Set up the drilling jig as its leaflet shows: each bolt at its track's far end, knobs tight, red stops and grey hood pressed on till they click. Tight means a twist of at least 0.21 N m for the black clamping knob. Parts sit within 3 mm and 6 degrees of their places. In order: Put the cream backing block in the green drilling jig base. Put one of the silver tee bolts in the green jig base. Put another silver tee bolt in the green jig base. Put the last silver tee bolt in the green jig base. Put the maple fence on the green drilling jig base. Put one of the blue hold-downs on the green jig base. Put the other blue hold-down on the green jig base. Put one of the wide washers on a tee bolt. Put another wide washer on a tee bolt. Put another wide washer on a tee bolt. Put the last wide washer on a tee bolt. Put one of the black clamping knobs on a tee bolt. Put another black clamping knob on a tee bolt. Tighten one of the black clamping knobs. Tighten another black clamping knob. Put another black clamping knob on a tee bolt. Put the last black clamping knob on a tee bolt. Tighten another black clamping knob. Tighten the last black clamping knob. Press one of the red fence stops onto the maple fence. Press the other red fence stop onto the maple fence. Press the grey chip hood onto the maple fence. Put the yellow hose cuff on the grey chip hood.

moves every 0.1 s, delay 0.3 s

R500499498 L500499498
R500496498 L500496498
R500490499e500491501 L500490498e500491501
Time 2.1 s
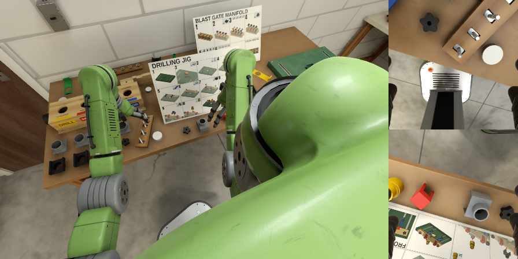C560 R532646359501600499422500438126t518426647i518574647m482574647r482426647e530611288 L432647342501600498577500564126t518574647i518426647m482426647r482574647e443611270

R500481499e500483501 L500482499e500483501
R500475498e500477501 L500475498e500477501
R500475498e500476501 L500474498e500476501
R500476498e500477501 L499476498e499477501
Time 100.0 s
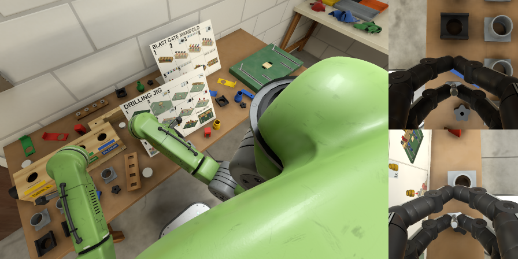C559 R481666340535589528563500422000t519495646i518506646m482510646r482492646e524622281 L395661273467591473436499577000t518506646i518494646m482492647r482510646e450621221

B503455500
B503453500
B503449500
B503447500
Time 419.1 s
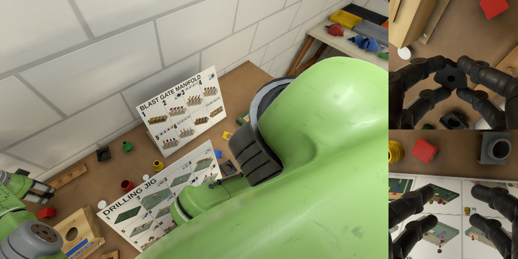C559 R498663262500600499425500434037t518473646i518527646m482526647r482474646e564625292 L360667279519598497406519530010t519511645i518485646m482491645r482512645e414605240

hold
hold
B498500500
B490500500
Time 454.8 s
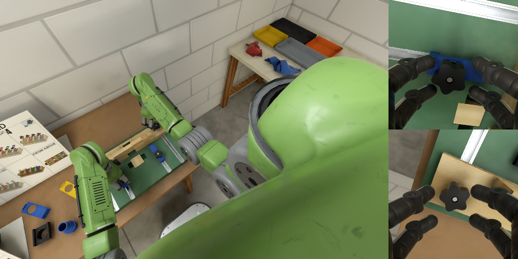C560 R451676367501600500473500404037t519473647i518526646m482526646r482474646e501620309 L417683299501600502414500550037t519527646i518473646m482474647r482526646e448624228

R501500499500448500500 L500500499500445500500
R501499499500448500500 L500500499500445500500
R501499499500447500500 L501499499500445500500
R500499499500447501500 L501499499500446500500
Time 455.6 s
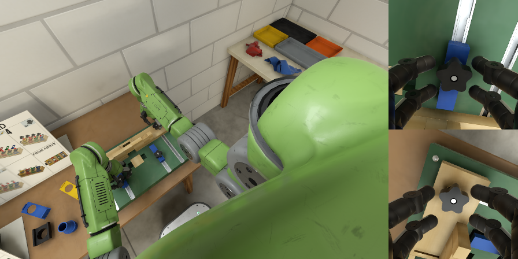C560 R450676369501600501592500462037t519473647i518526646m482526646r482474646e501615309 L418683298498600501444500417037t519527646i518473646m482474647r482526646e448630228

R500499499500447500500 L501500499500446500500
R500499499500448500500 L501499499501446500500e499502501
R500500499500449500500 L500500499501447500500
R501508499500465500500 L501500499500463500500
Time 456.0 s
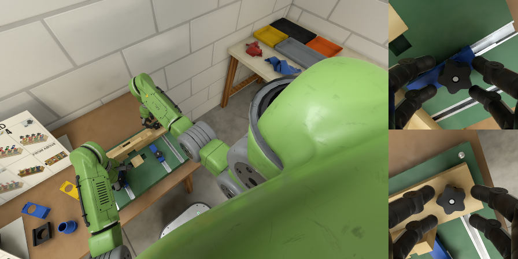C560 R448676369500600501589499546037t519473647i518526646m482526646r482474646e501612309 L419683298498600499530500405037t519527646i518473646m482474647r482526646e447633229

R502517499500485500500 L501499499500484500500
R502516499 L501499499
R501507500
R500501500
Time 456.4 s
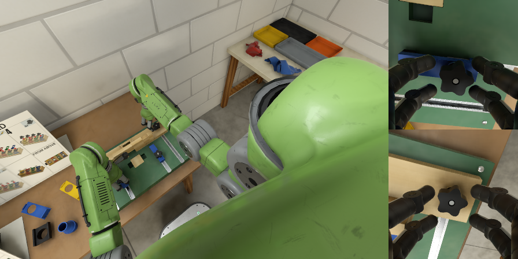C560 R448680368500600501555500583037t519473647i518526646m482526646r482474646e501611309 L419683299498600499575500433037t519527646i518473646m482474647r482526646e447634229

hold
hold
Rt500501500i500499500m500499500r500501500 Lt500499501m500502500r500499501
Rt500507500i500493500m500493500r500506500 Lt500494501i500506501m500507500r500494501
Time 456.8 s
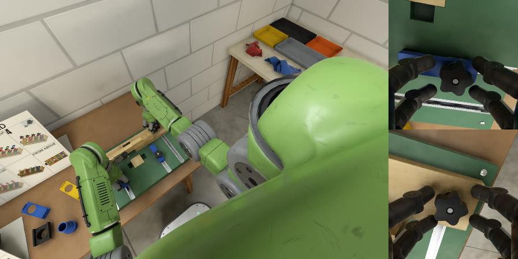C560 R448682368499600501555500583037t519473647i518526646m482526646r482474646e501612310 L420683298499600499575500433037t519527646i518473646m482474647r482526646e447634228

Rt500512500i500488500m500489500r500511500 Lt500488500i500511500m500512500r500489500
Rt500512500i500488500m500489500r500511500 Lt500487500i500512500m500512500r500487500
Rt500501500i500498500m500498500r500502500 Lt500494500i500506500m500506500r500494500
Rt500504498i500494497m500492497r500507497 Lt500496500i500505500m500504500r500494500
Rt500509495i500488494m500484493r500514494 Lt500495498i500505498m500507497r500493497
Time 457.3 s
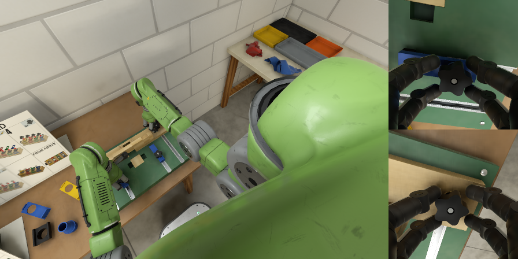C560 R448682368499600501555500583020t519483647i518518647m482518646r482481646e501612309 L420683298499600499575500433022t519518647i518480647m482482647r482519647e447634228

Rt500512495i500483493m500481492r500518493 Lt500490496i500512495m500514494r500486494
R500499499500501500500t500509496i500489495m500484493r500515494 L501500499500501500500t499486493i500519491m500521490r500479490
R500498499500518500500t500507498i500493498m500489497r500510497 L501499499500517500500t499487494
R501498499500539500500m500490497 L501499499500538500500
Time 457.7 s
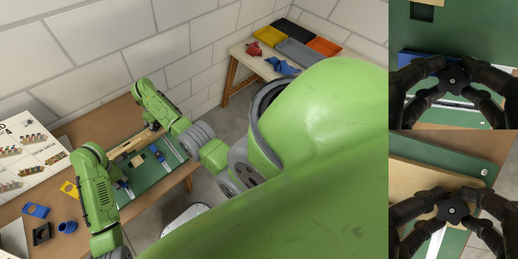C560 R448683368500600501555500583010t519486645i518512644m482514645r482485645e501612310 L420683298499600499574500433011t519513647i518486646m482486646r482515647e447634228

R501499500500551500500t499508497i500492497m500489496r500511496e500502501 L500498500500550500500
R500499500501553500500t499509496i500489495m500486494r500513494 L500498499500553500500
R500499499501554500500t500511496i500487495m500484494r500515494 L500498499500553500500
R500499499501554500500t500511495i500486494m500484493r500515494 L500498499500553500500
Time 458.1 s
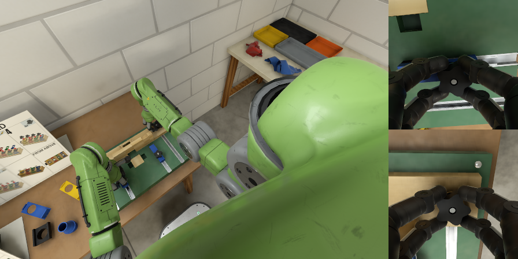C560 R448682368500600500582500558010t519486646i518512645m482514646r482485645e501613309 L420683298498600499546500411008t519511646i518487645m482488646r482513646e448633228

R500499500500554501500t500512495i500485494m500483493r500516494 L500498500500553500500
R500499500500554501500m500483493 L500498500501553500500
R500499500500555500500 L500498500501554500500
R500499500501555499500 L499498500500553501500
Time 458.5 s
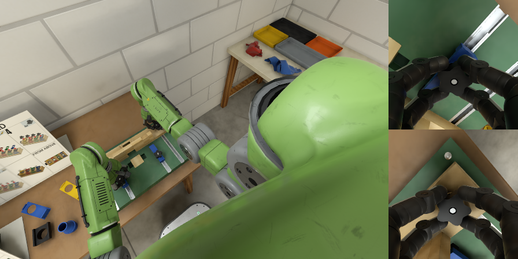C560 R450683369501600501599499483009t519487646i518512645m482513645r482486645e501615309 L419683298499600500471500404008t520511646i518487645m482488645r482513646e448631228

R500499500501554500500 L499498500500553501500
R500499500501554500500 L500498500500553500500e500490500
R500499500500554500500 L500498500501553500500
R500499500500554500500 L499498500501553501500
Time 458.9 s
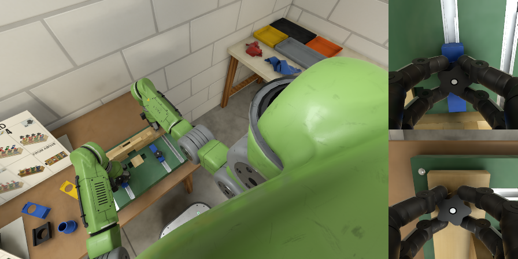C560 R451683368501600500548500413008t519487646i518512645m482513645r482486645e501619309 L418684298500600502408500461008t520511646i518487645m482488645r482513646e448628228

R500500500501554500500 L499498500501553501500
R500500500501554500500t499512495m500483493r500517493 L500498500500553500500
R500500500500554500500 L500498500500554500500
R500500501500554500500 L500498501501554500500
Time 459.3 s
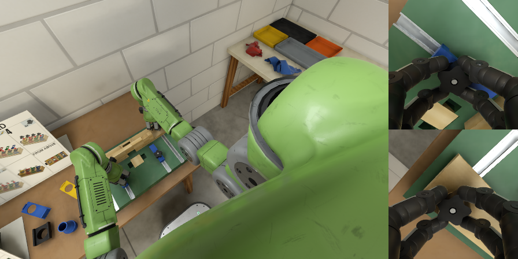C560 R451683367501600499472500404008t519487645i518511645m482513645r482486646e501621310 L417684299501600502407501537008t520511646i518487645m482488645r482513646e448625228

R500500501501555500500 L500498500501553500500
R500500501501555500500 L500498500501553501500
R500500500501554500500 L500498500501553501500
R501500500501554500500 L500498500501553500500
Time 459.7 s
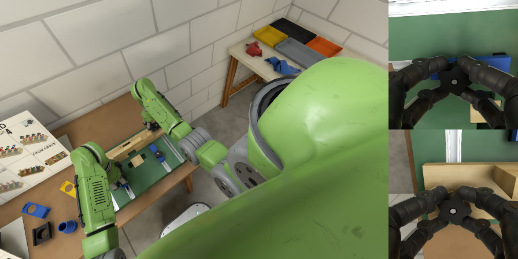C560 R450683365501600498417500444008t519487645i518511644m482513646r482486646e500623310 L418684300503600500451501587008t520511646i518487645m482488645r482513646e448623228

R501499501501554500500 L500498500500553500500e499489501
R501499501501554501500 L500498501500553500500
R501499501501554501500 L500498501501553500500
R501499501501554500500 L500498500501553500500
